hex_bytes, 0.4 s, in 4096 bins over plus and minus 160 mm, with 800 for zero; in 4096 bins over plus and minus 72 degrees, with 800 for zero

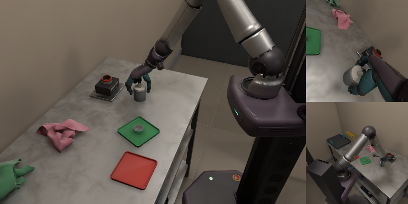R -52 723 1023, 2 100 -4, -100 1 -9, 64, tips 15 6 124, 24 85 125, 6 85 126, -10 42 56, -22 41 51. Base. Camera 766, 1 61 79, 100 -2 0

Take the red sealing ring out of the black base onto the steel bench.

8098006557FF8008074F47FF81C8008008008008008008008017F28348087EA84B800800800
